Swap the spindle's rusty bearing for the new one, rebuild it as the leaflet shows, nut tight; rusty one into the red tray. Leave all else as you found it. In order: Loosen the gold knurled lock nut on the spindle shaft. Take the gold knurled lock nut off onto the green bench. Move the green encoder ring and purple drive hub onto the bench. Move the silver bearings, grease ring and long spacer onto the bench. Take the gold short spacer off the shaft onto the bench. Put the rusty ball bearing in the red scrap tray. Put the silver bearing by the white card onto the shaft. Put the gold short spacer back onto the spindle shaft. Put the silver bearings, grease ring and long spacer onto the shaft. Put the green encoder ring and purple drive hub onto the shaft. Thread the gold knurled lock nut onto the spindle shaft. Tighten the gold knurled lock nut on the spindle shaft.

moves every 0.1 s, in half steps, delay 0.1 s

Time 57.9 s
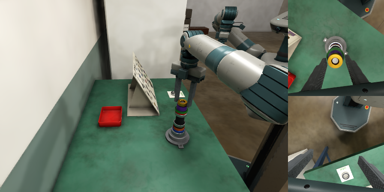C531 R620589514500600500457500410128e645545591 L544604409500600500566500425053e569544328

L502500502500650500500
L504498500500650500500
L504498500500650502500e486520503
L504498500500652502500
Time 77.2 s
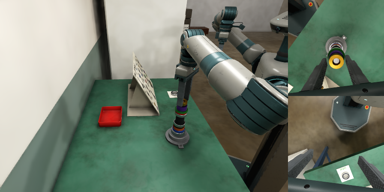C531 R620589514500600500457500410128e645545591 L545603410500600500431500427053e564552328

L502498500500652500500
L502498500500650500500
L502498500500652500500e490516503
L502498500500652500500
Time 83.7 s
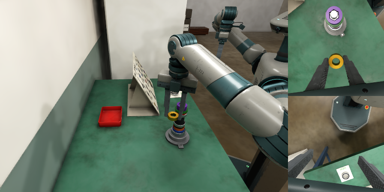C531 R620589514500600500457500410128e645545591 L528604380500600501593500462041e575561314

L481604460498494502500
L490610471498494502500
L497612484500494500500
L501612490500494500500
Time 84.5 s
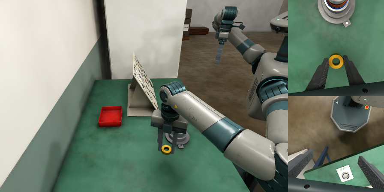C531 R620589514500600500457500410128e645545591 L524640372500600499595500468041e578580307

L506566500e500526494
L504548500
L502534502
L502526500
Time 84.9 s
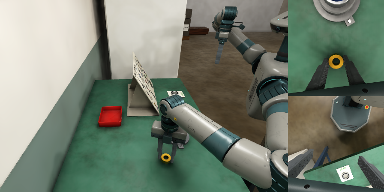C531 R620589514500600500457500410128e645545591 L525652372500600500595500469041e579585306

L504516502
hold
L504502500
hold
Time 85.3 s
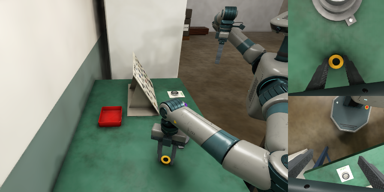C531 R620589514500600500457500410128e645545591 L525654372499600500595500469041e579586306

hold
L504502500500498500536
hold
L502498500
hold
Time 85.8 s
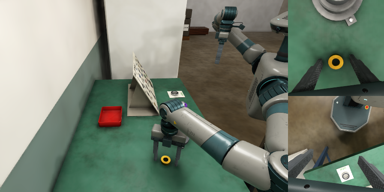C531 R620589514500600500457500410128e645545591 L525655372500600500595500470077e579586306

L502486500
L502472500
L502442500
L500404500
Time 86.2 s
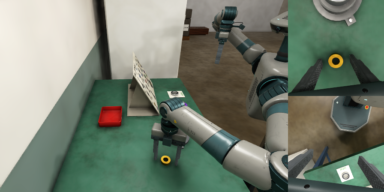C531 R620589514500600500457500410128e645545591 L525652372500600500595500470077e579586306

L500374502
L504358504
L509356513
L512356521e474440526
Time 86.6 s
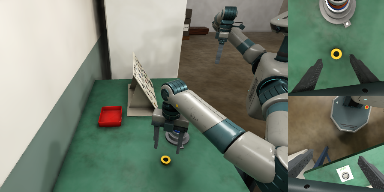C531 R620589514500600500457500410128e645545591 L525633372499600500595501470077e578582307

L519362536
L530366552
L541380573
L549398592
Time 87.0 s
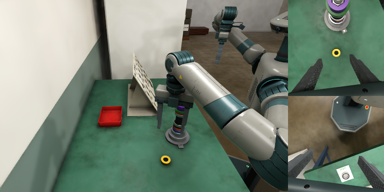C531 R620589514500600500457500410128e645546591 L527614377499600500595501470077e574573311

L556422609
L563444617e461420563
L565472617e465428562
L562502611e468442558
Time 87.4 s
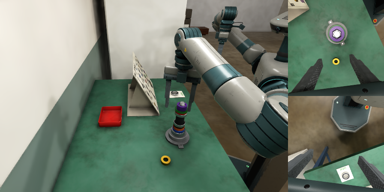C531 R620589514500600500457500410128e645545591 L537598395499600499595501470077e568560320

L548534586
L528558554
L514564525
L505556508
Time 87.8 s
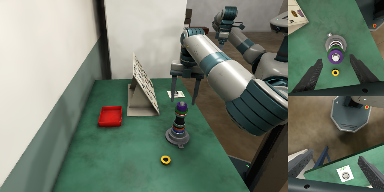C531 R620589514500600500457500410128e645545591 L544604409499600499595500470077e563553328

L504542502
L502532502
L502524502
hold
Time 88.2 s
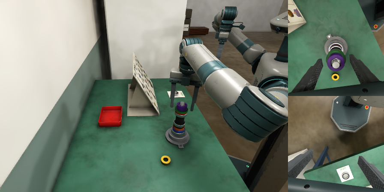C531 R620589514500600500457500410128e645545591 L544611409500600499595500470077e562556328

hold
hold
hold
L504500498
L504502498
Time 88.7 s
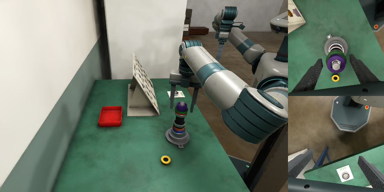C531 R620589514500600500457500410128e645545591 L544612409500600500595500470077e562557327

hold
L502502500
hold
hold
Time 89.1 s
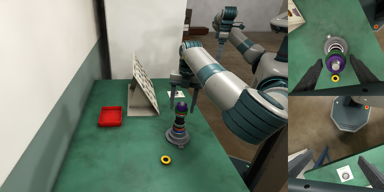C531 R620589514500600500457500410128e645545591 L544613409500600500595500470077e562558327

hold
L502498500500500500460
L504498500500500500460
L504498500500500500460
L504498500500500500490
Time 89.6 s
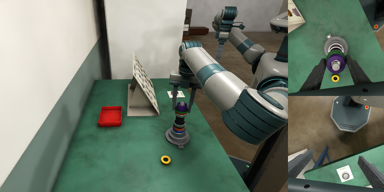C531 R620589514500600500457500410128e645545591 L544613409500600500595500470057e562558327

L504492500500500500490
L504470500500500500490
L504444500
L504424502e505464512
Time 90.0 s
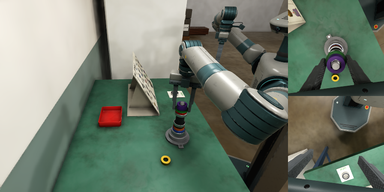C531 R620589514500600500457500410128e645545591 L544612409500600500595500470057e562558327

L504422502e505462514
L504442502
L502466502
hold
